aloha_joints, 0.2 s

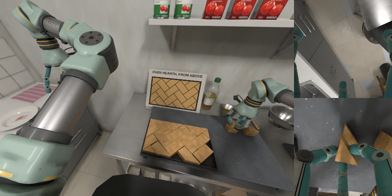R joints 93 53 -101 73 -116 98 -78, 560 -431 140, 0 0 -100, -39 -92 0, 24, tips 0 -19 146, 19 10 147, -17 9 147. L joints 112 -10 84 81 -64 -129 62, 485 433 380, 0 0 -100, 0 -100 0, 142, tips 0 82 147, 71 -41 147, -71 -41 147. Torso joints 483. Base. Camera 113 11 631, 77 11 -63, 14 -99 0
[1.951, -0.171, 1.463, 1.407, -1.110, -2.249, 1.083, 1.00, 0.000, 0.082, 0.147, 0.071, -0.041, 0.147, -0.071, -0.041, 0.147, 1.621, 0.928, -1.760, 1.268, -2.027, 1.718, -1.358, 0.17, 0.000, -0.019, 0.146, 0.019, 0.010, 0.147, -0.017, 0.009, 0.147, 0.483, 0.000, 0.000, 0.000]

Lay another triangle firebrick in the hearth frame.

[1.951, -0.171, 1.463, 1.406, -1.110, -2.249, 1.084, 1.00, 0.000, 0.082, 0.147, 0.071, -0.041, 0.147, -0.071, -0.041, 0.147, 1.616, 0.957, -1.731, 1.421, -2.066, 1.742, -1.040, 0.06, 0.000, -0.013, 0.144, 0.009, 0.005, 0.142, -0.007, 0.005, 0.142, 0.483, 0.000, 0.000, 0.000]
